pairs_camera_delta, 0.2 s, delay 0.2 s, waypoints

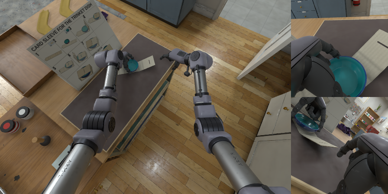R 137 -207 798, -29 12 95, -73 -67 -14, 57, tips 15 -3 125, 25 95 125, 5 43 74, -11 40 66, -27 38 60. L -92 -197 817, 42 40 81, -9 91 -41, 60, tips 15 5 125, 25 -95 126, 5 -45 63, -12 -43 55, -28 -40 51. Base. Camera 727, 0 -36 -93

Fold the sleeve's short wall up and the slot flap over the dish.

R: position x=+1 y=+1 z=+0 rotation rx=-0.2 ry=+0.3 rz=+0.6 grip=-19 thumb thumb_x=+53 thumb_y=+50 thumb_z=-13 index index_x=+3 index_y=+28 index_z=-12 middle middle_x=+0 middle_y=+32 middle_z=+41 ring ring_x=-1 ring_y=+12 ring_z=+32 little little_x=-1 little_y=+3 little_z=+17 | L: position x=+0 y=+0 z=+1 rotation rx=+0.1 ry=+0.0 rz=+0.0 grip=-15 thumb thumb_x=+0 thumb_y=-13 thumb_z=+2 index index_x=-1 index_y=+11 index_z=+1 middle middle_x=+0 middle_y=+0 middle_z=+0 ring ring_x=+0 ring_y=+1 ring_z=+1 little little_x=+0 little_y=+0 little_z=+0 | base forward=+0 left=+0 turn_left=+0.0
